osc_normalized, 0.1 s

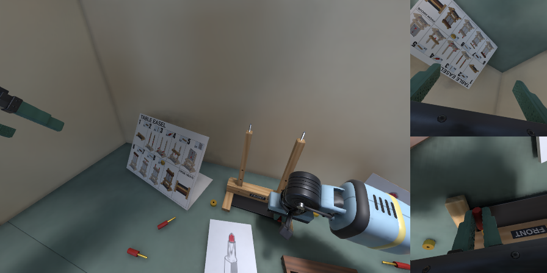R 506 -258 48, 24 -9 -97, 35 94 0, 13. L 486 362 406, 57 -14 -81, 4 99 -15, 110. Base. Camera 220 0 546, 86 0 -52, 0 -100 0

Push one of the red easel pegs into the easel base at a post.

[0.000, 0.000, 0.000, -0.001, -0.001, 0.008, 0.99, 0.000, 0.000, 0.000, 0.000, 0.000, 0.000, -1.00, 0.000, 0.000, 0.000]
